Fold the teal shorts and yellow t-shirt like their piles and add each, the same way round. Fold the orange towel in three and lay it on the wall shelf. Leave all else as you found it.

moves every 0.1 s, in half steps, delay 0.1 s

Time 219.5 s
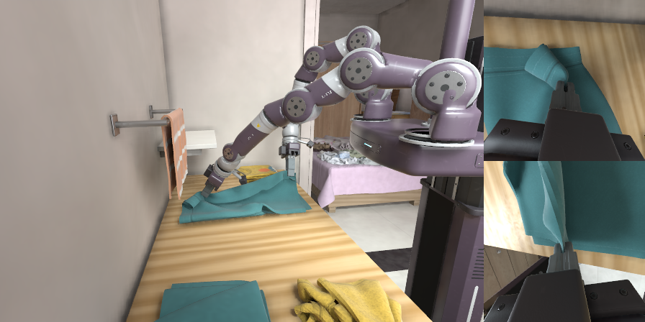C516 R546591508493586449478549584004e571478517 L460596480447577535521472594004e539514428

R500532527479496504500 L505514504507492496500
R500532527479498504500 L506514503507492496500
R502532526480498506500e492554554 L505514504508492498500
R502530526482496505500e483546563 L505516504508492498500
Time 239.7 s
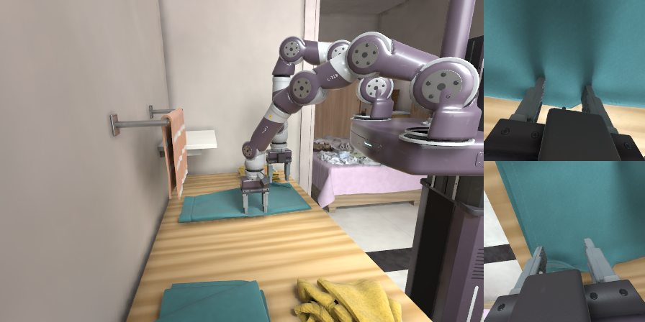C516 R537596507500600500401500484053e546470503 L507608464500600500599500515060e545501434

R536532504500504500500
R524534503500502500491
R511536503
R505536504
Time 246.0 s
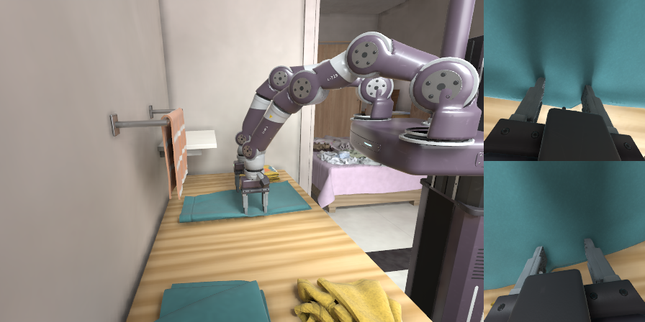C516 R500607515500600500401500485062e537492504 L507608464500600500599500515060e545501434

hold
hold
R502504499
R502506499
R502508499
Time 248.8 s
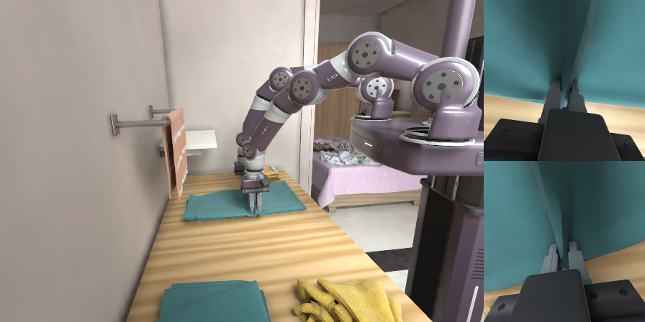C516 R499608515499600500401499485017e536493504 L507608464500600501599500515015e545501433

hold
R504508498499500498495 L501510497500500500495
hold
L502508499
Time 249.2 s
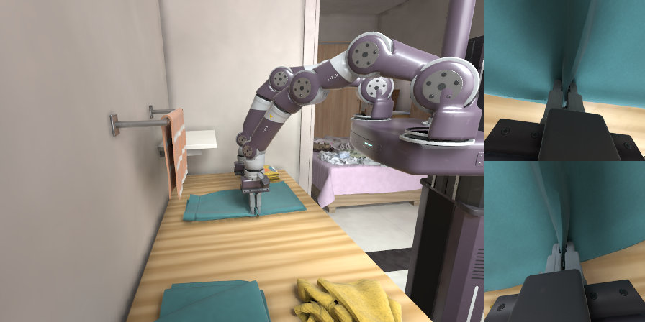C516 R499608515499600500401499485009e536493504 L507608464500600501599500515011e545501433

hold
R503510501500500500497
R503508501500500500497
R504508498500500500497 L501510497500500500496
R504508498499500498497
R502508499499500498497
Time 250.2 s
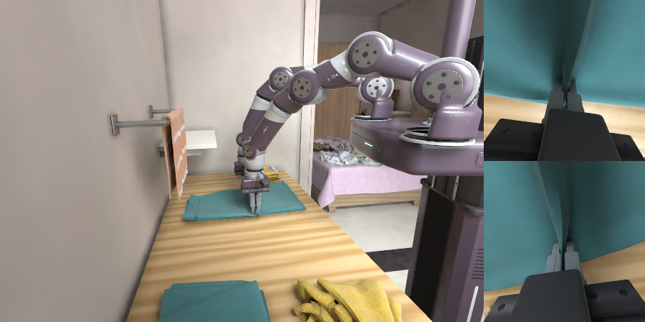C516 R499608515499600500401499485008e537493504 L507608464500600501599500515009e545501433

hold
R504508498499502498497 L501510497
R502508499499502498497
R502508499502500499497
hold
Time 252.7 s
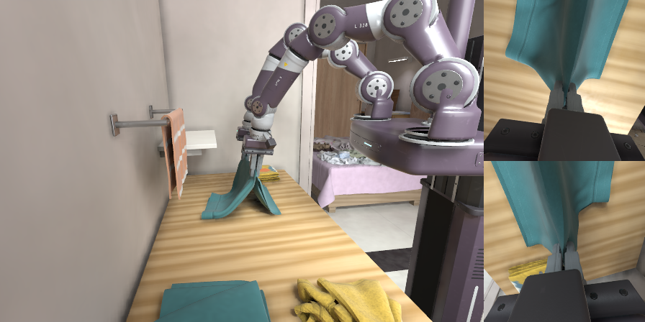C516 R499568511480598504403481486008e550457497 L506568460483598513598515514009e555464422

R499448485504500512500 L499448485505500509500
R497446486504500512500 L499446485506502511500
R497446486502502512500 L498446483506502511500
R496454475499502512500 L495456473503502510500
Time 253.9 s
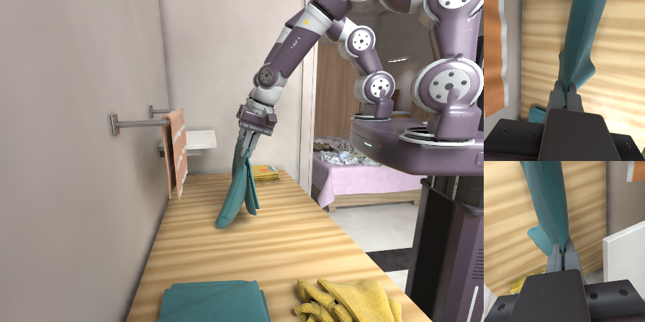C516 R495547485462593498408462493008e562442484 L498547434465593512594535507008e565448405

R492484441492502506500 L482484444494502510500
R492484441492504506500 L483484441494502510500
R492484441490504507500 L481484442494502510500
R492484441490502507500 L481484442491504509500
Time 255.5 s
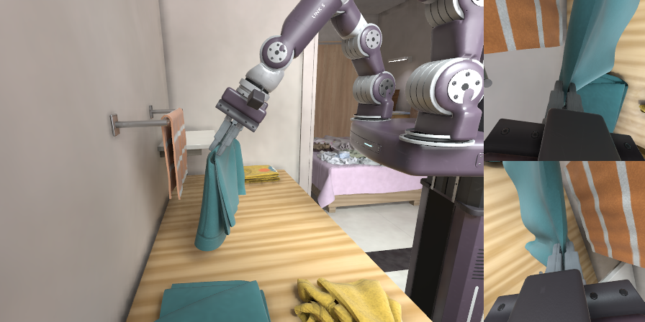C516 R489533439446582481416447510007e568438466 L482533388443582500582557490008e568442388

hold
hold
hold
hold
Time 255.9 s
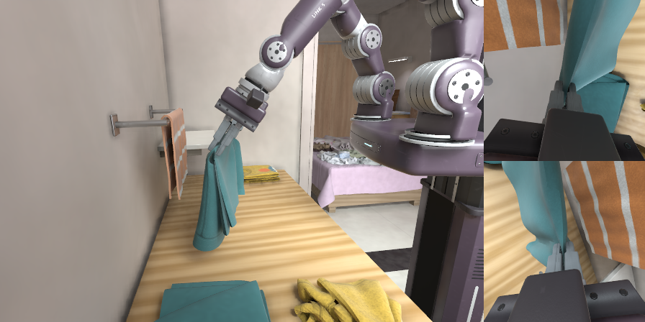C516 R489533439446582481416447509007e568439466 L482533388443582500582557490008e568442388

hold
hold
B499507506
B497520516
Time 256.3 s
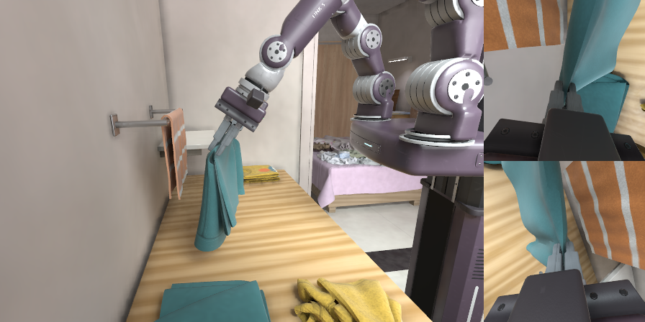C516 R489533438446582480416447509007e568439465 L482533387443582499582557491008e569442386

B494534527
B491545536
B489552543
B489555546
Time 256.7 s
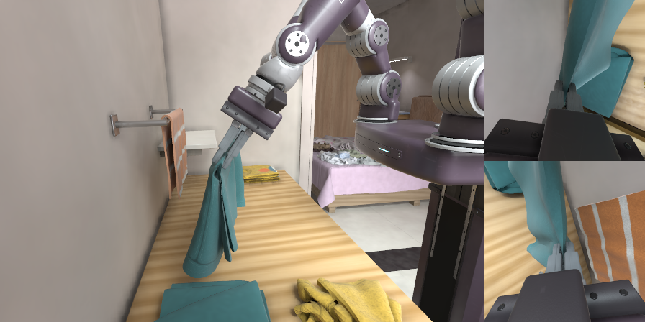C516 R492533399449582474415447499007e566439440 L491533347444582492582557501008e576442362

R504500503 B489554545
B490549540
B492540533
B495528523
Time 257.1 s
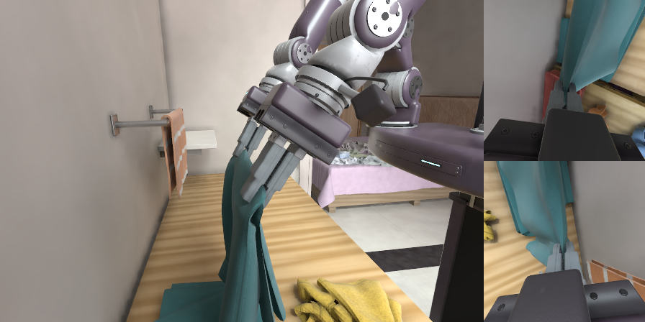C516 R498533366452582469416447490007e568439412 L503533315444582487582557510008e587442336

B498513511
hold
hold
hold
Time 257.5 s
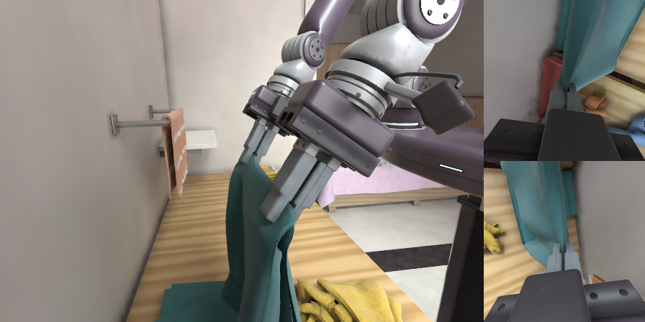C516 R499533362452582468416447488007e569439408 L505533311445582485582557511008e589442332

hold
hold
hold
hold
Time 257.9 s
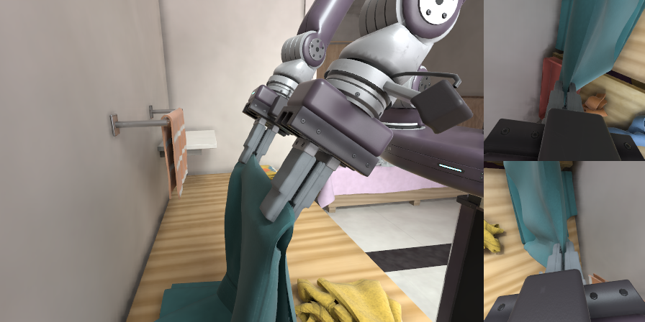C516 R499533361452582468416446488007e569439408 L505533311445582485582557511008e589442332

L501500502
hold
hold
hold
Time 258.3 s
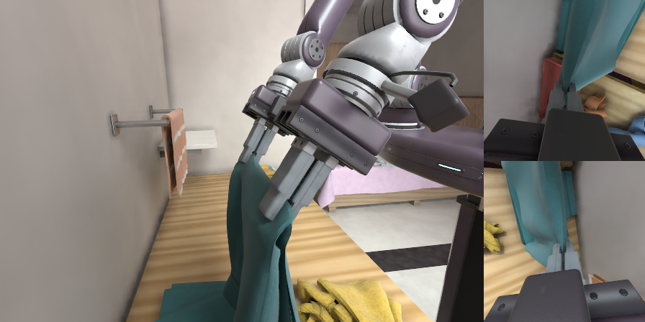C516 R499533361452582468416446488007e569439408 L505533311445582485582557511008e589442332

hold
hold
hold
hold
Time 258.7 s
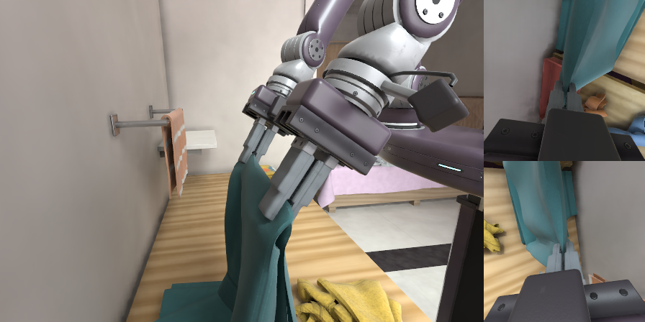C516 R499533362452582468416447488007e569439408 L505533311445582485582557511008e589442332

hold
hold
hold
hold
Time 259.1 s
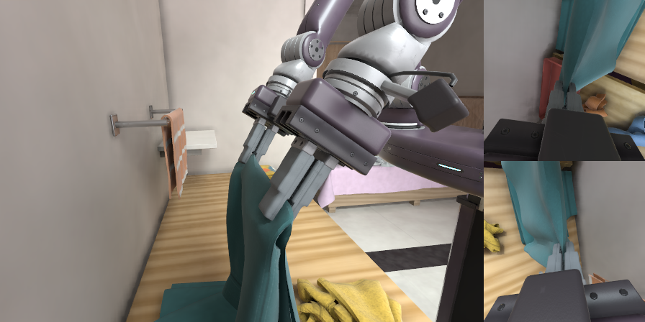C516 R499533362452582468416447488007e569439408 L505533311445582485582557511008e589442332

hold
hold
hold
R483500498500500504500 L485500497499500503500
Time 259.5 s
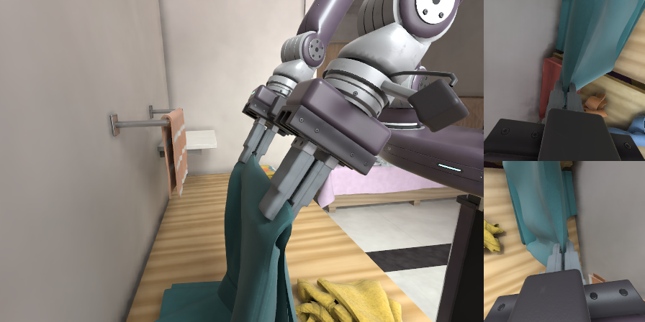C516 R499533362452582468416446488007e569439408 L505533311445582485582557511008e589442332

R464500496499500507500 L465500493499500507500
R456500494499500507500 L456502494499498507500
R456500494499500507500 L456500494499498507500
R457500495498500510500 L459498494498500510500
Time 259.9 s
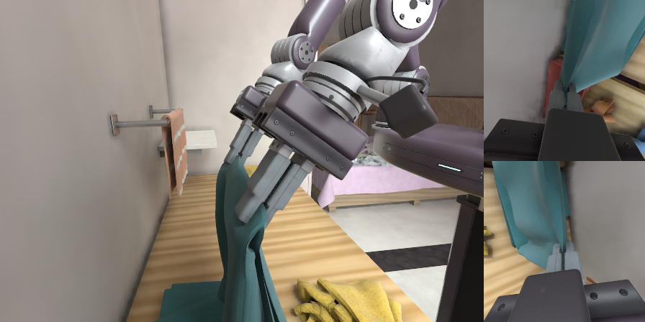C516 R490533360448579468419443488007e564442406 L496533309442580485579560511008e583445331

R458500497498500510500 L461498493498500510500
R458500497498500510500 L461500493500500509500
R457500495498500510500 L459500494500500509500
R457500495499500507500 L458500493498500510500
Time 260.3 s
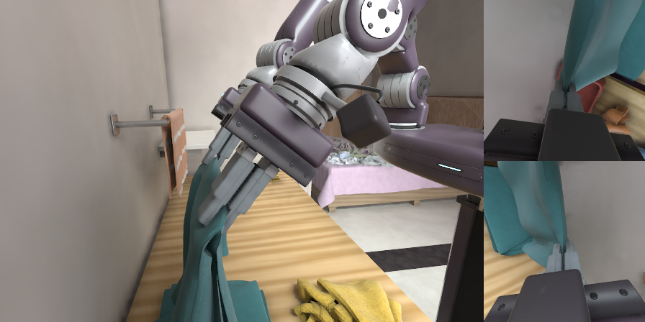C516 R480533358443576467423437489007e559446405 L487533308437576485575565511008e578448330

R458498497500500509500 L458498493497500508500
R458498497498500510500 L459500494499500507500
R458498497498500510500 L459498494500498509500
R457498495498500510500 L461498493498500510500
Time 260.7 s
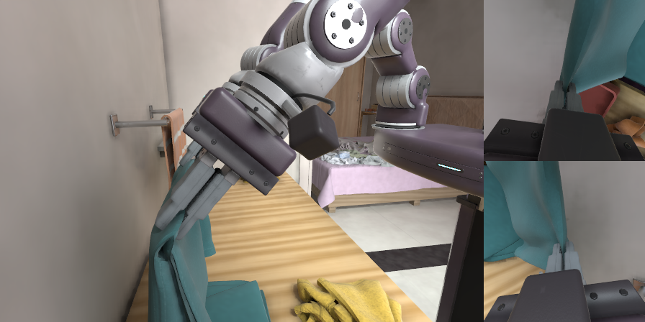C516 R471533357439572467426433489007e555451404 L477532306433572484572569511008e572452329

R457498495497500508500 L461500495498500510500
R460500496499500507500 L461500495
R463504499499500507500 L463502494499500507500
R465504498499500507500 L465504493499500507500
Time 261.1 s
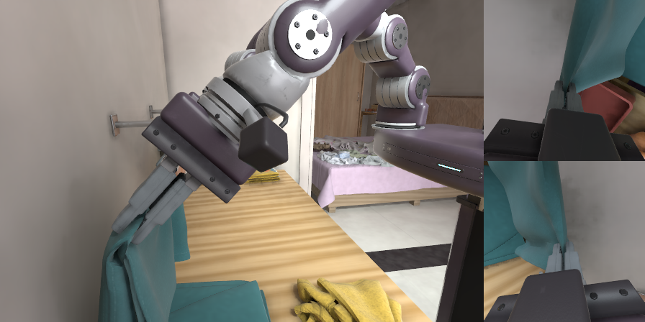C516 R461533356436569466430429490007e550456403 L468533305429569484568573510008e566457328

R464504496498500505500 L466506495
R464506496498500505500 L466506495498500505500
R464506496499500507500 L466506495499500507500
R464504496499500507500 L466504495499500507500
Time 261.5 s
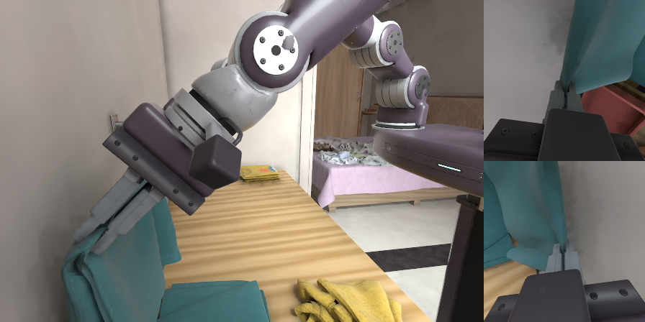C516 R453534354433566466432427490007e546463402 L460534304427566483566575510008e561462327

R467506497498500505500 L468506494
R479518499 L480518497499500503500
R494528501499500503500 L493528499
R501532502 L500532500
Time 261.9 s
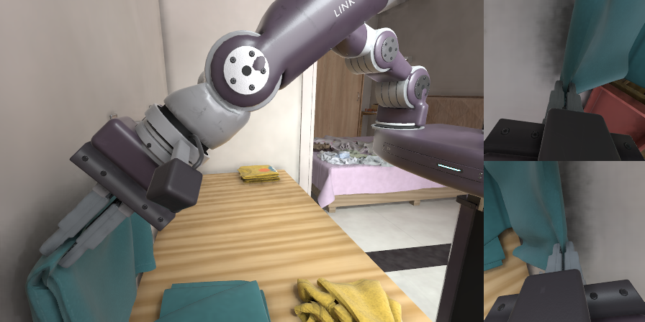C516 R448538354432565466434426490007e542469401 L454538303426565483564576509008e557468326

R503532501 L504532500
R510530502 L510530502
R518528504500500500500 L517528502
R522526504e502502499 L522526502500500500500e499498498
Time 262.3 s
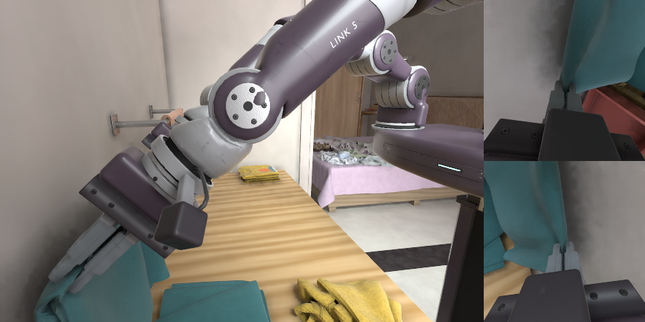C516 R450545354432565466434426490007e542471400 L456545303426565483564576509008e557471326

R522526504e502502499 L522524502e496494497
R521526505499500498500e500502500 L522526502e496498497
R521528505e500502500 L522526502499498498500e499500498
R522524504501498497500e502500499 L524526503e502500499
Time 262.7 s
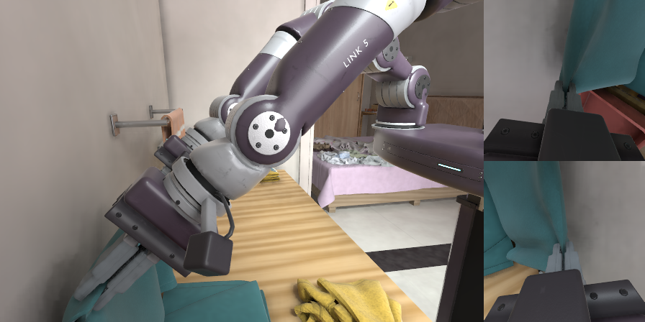C516 R453551355433565466433426490007e542472400 L460550304426565484565576510008e557471325

R527524504e504498498 L527526504499500498500e503500501
R528524506499500498500 L527524504501500497500
R528524506499500498500 L527522504
R527524504501500497500 L527526504
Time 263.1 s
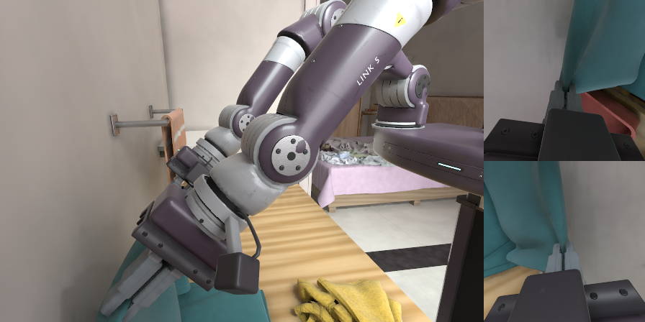C516 R459556356434566465432427490007e543471399 L466556305427567484566574510008e557471326

R527526504501500497500 L527526504499500498500
R527524504 L529524503500500496500
R527524504501498497500 L526522502
R518514504 L517514502
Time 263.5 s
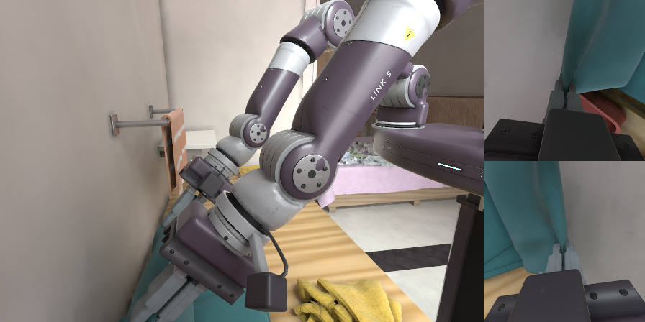C516 R465561356436568465431429489007e544472399 L472561306429568484568573510008e558471326

hold
R501500502
hold
hold
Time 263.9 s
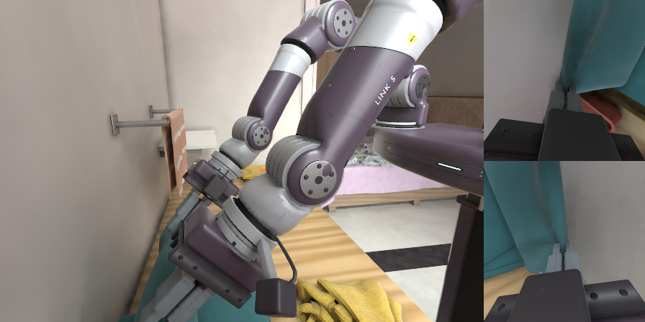C516 R465562356436568465430429489007e544472399 L472561306429568484568573510008e558471326

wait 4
R515510503499500498500 L514510502500498500500
R530522505 L529522503499498498500
R534526505499500498500 L533526503
R532526506 L533526503501500497500
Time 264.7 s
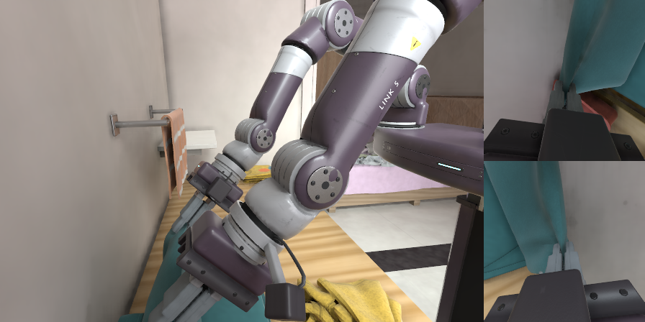C516 R469565357437569465430430489007e544472398 L475565306429569483568572510008e559472326

R532528506501500497500 L531526504
R534530505 L533528503
R534526505499500498500 L532528501499498498500
R534526505498500496500 L533528503
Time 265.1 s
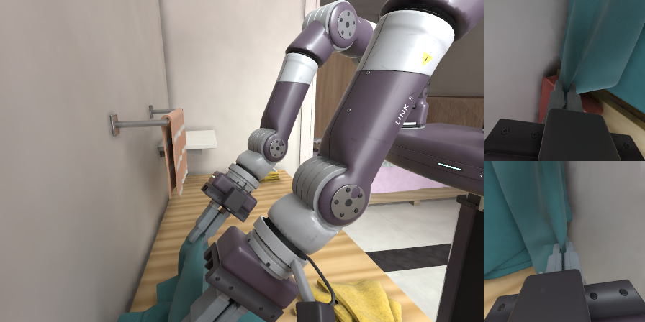C516 R475570358438570465428431489007e545473397 L482570307430570484569572511008e560473325

R532528506 L531528504499500498500
R531530507501498497500 L531528504501500497500
R530530505501498497500 L530530505501498497500
R530528505500500496500 L529528503499498498500
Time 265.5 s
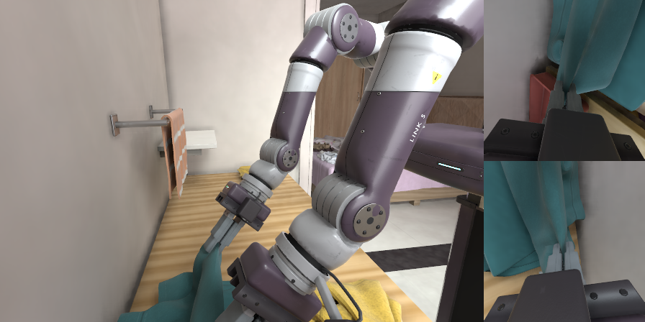C516 R482576359439571464427432489007e545475396 L489576308432571484570570511008e560475325

R531528507 L530528502499500498500
R531530507 L530528505501500497500
R530530505499498498500 L530530505
R530530505500498496500 L529530503498500496500
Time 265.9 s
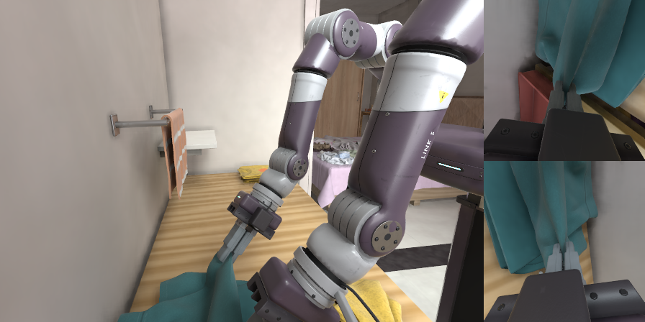C516 R488583360441572464426434489007e545478395 L495583309433572484572569511008e560478325

R528528506 L529530503
R526526507499500498500 L529528503
R526526507499500498500 L526526502502498499500
R527528504 L527528504501498497500
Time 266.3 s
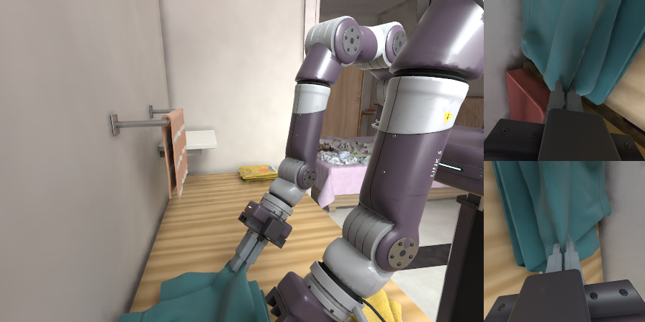C516 R494589361443573463424436489007e546482393 L501589310434573483573568511008e560482325

R527528504501500497500 L527528504
R525526505 L524526503
R516518505 L517518502
Re490500498
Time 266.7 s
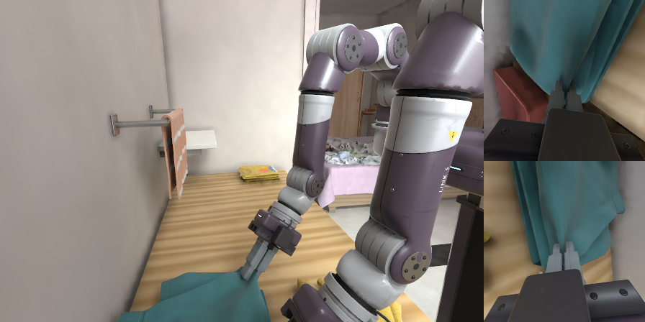C516 R499594361444574464423437489007e546485392 L506594310435574483573567511008e560485324

hold
hold
hold
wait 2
R506502503498498501500 L506502499
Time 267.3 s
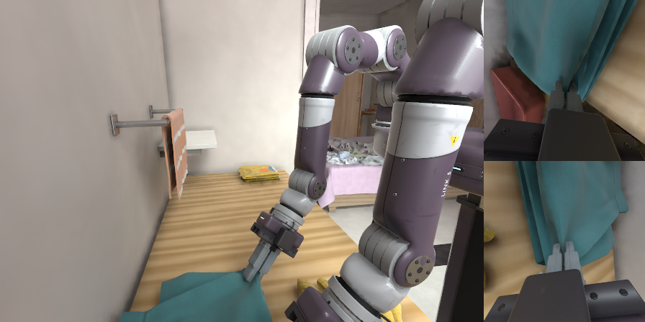C516 R499594361444574463424437489007e546485392 L506594310435574483573567511008e560485324

R511500503 L512500501498500501500
R513498504497498504500 L514500502497500504500
R513500504 L514500502
R508500503499498503500 L509502500
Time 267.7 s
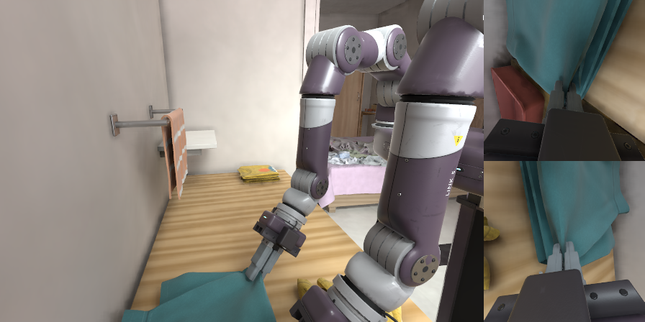C516 R501594362443573461425435489007e546485392 L508594311434573483572568511008e561485325

hold
hold
hold
Re501500502 Le492500497
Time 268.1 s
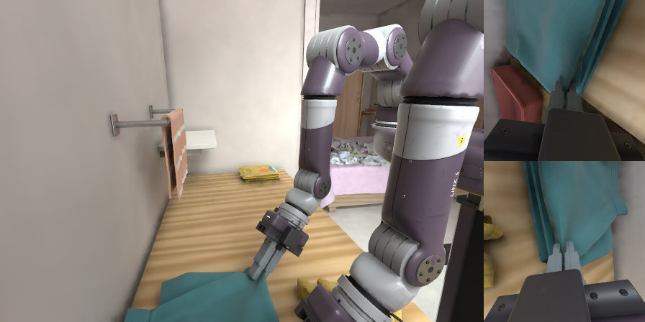C516 R502594362443572461425435488007e546485392 L509594311434573483572568511008e561485324

hold
hold
hold
hold
R504498503500502500528 L504498498499500503527
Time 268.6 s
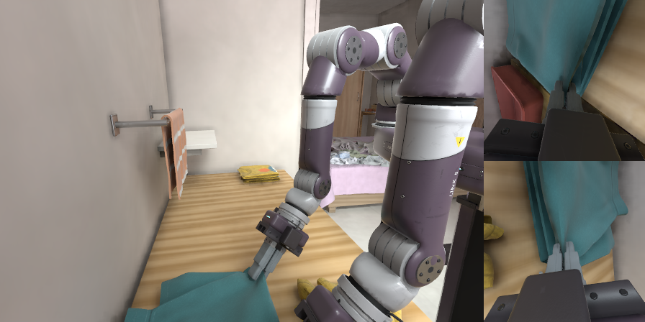C516 R502594362443572461425435488007e546485392 L509594311434573483572568511008e560485324

R506496503 L506494499
R513492502 L512490501499498503500
R517488502 L518488504
R524484503499500498500 L525486505499500498500
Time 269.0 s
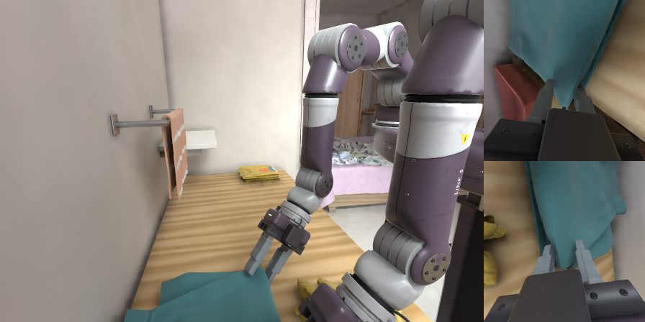C516 R504592362443572461425435489035e547483391 L510592311433572482571570511035e561483324

R531482504500498496500 L532482506500500496500
R534480505499498494500 L534480505500500496500
R534478505501500493500 L534478505502500495500
R532468506504502487500 L532468506502500487500
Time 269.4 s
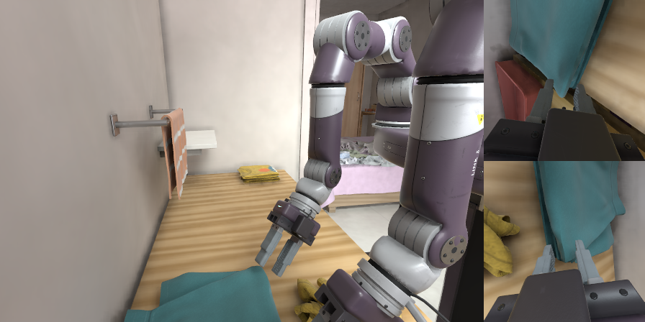C516 R511587363446574461423438489035e550476391 L518587312435574483573567511035e564476325

R530458505509504477500 L530458505504500478500
R529454503511504474500 L527454504506502472500
R529456503511504474500 L527456504506502472500
R525462509514504475500 L526462502506500472500
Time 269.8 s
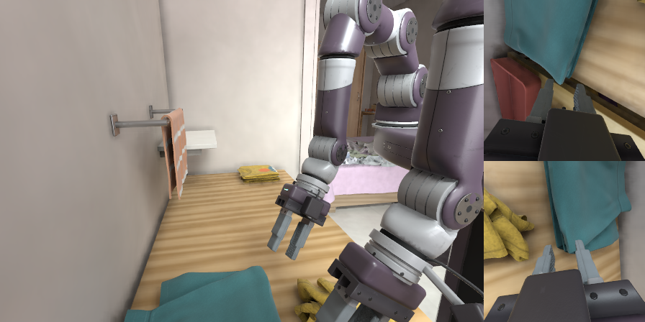C516 R517578364457584467414451487035e556462394 L524578313447584486583554512035e570461326

R523470518517504476500 L526470502508500471500
R519474519518504477500 L525474500508502471500
R521474518518504477500 L527474500507502474500
R523474518515502477500 L526472498507500474500
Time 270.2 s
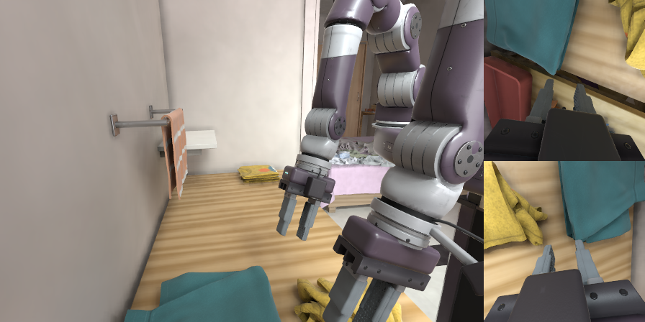C516 R522571368471593479406468485035e560453396 L529571313465593490592536514035e574452326

R521474518516502478500 L526472498506500472500
R520474521518504477500 L523472501509502473500
R522472520518504477500 L526474502509502473500
R522470520518502477500 L527474500508500471500
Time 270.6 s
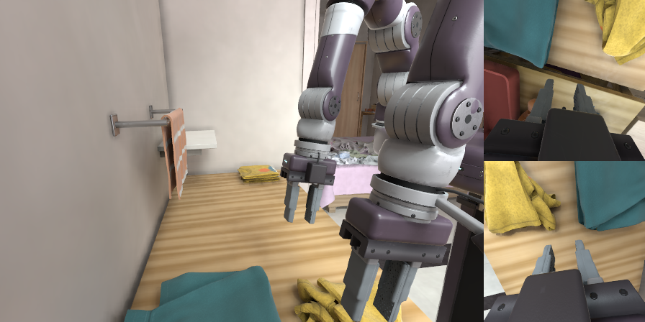C516 R527564372489599492402488485035e562448399 L536564313486599496598514515035e576447326

R521472518516502478500 L527474500507500474500
R514484513510502486500 L518482500504500482500
R505496506
R501502502501500497500
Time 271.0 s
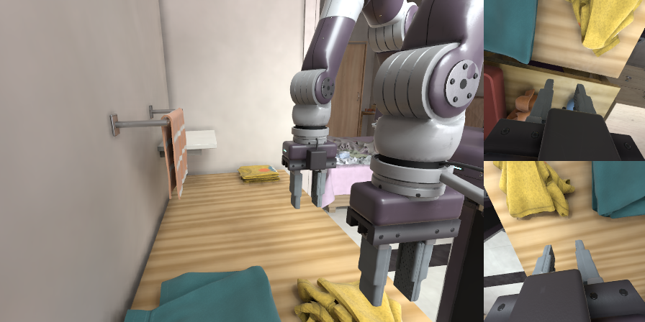C516 R530559375499600500401499485035e563446399 L539559313499600499599501515035e576445325

R500502500
hold
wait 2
R500504500
R500506500 L501504502
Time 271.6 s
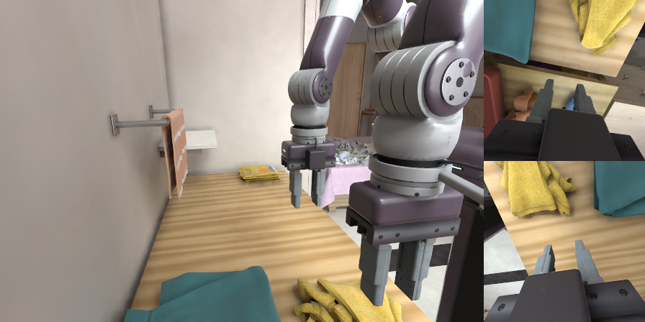C516 R530559375500600500401500485035e562447399 L539560313500600499599501515035e576445325

hold
hold
hold
B498498500
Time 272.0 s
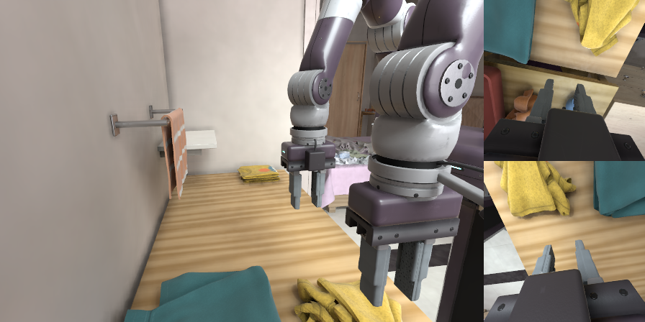C516 R530560375500600500401500485035e562447399 L539560313500600499599500515035e576445325

B493490501
B485478501
B477466501
B471458502
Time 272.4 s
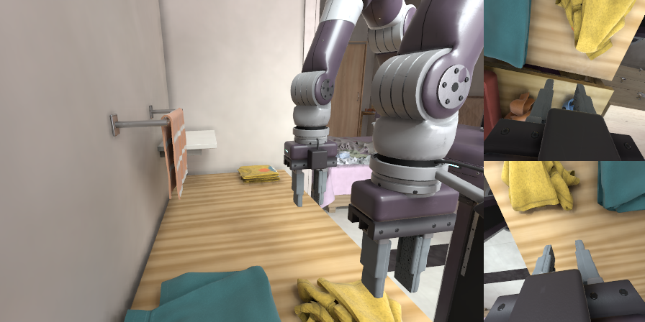C516 R534560383500600500401500485035e567447408 L544560321500600500599500516035e581445335

B468454502
B468454502
B470457502
B475464502
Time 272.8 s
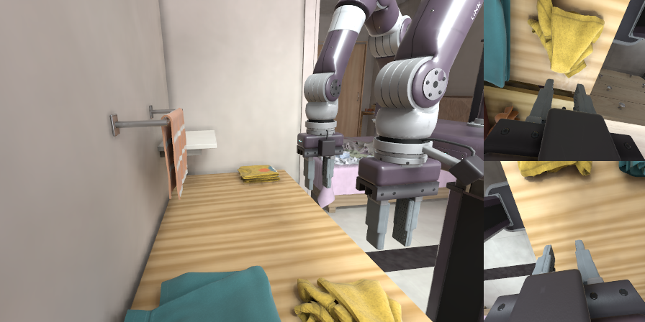C516 R547560407500600500401500484035e578447430 L557560346500600499599501516035e592445356

B481474501
B489486500
hold
hold
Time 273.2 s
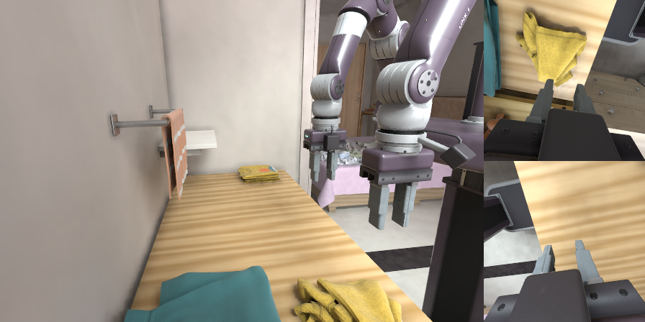C516 R550560413500600500401500484035e582447438 L560559352499600499599501516035e597445364

hold
hold
hold
hold
